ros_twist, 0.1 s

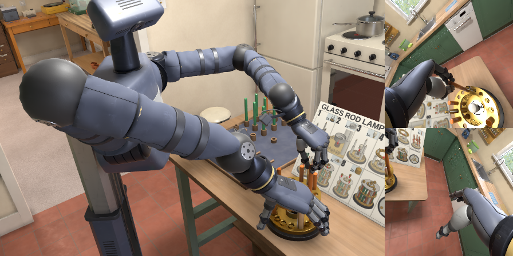R 414 -372 340, 0 0 -100, 100 0 0, 96, tips 15 -12 123, 21 106 124, 4 106 125, -13 107 122, -28 104 102. L 537 -74 256, 4 -3 -100, -70 71 -5, 4, tips 14 -36 124, 24 -55 126, 6 -54 126, -10 -43 56, -22 -42 50. Base. Camera 287 -917 892, -8 87 -49, 99 3 -11

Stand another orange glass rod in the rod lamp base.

right_twist: {linear: {x: 0.000, y: 0.000, z: 0.000}, angular: {x: 0.00, y: 0.00, z: 0.00}}
right_gripper: {position: 0.096}
right_thumb: {thumb_x: 0.000, thumb_y: 0.000, thumb_z: 0.000}
right_index: {index_x: 0.000, index_y: 0.000, index_z: 0.000}
right_middle: {middle_x: 0.000, middle_y: 0.000, middle_z: 0.000}
right_ring: {ring_x: 0.000, ring_y: 0.000, ring_z: 0.000}
right_little: {little_x: 0.000, little_y: 0.000, little_z: 0.000}
left_twist: {linear: {x: -0.004, y: 0.002, z: -0.014}, angular: {x: 0.00, y: 0.00, z: 0.00}}
left_gripper: {position: 0.000}
left_thumb: {thumb_x: 0.000, thumb_y: 0.000, thumb_z: 0.000}
left_index: {index_x: 0.000, index_y: 0.000, index_z: 0.000}
left_middle: {middle_x: 0.000, middle_y: 0.000, middle_z: 0.000}
left_ring: {ring_x: 0.000, ring_y: 0.000, ring_z: 0.000}
left_little: {little_x: 0.000, little_y: 0.000, little_z: 0.000}
cmd_vel: {linear: {x: 0.000, y: 0.000}, angular: {z: 0.00}}
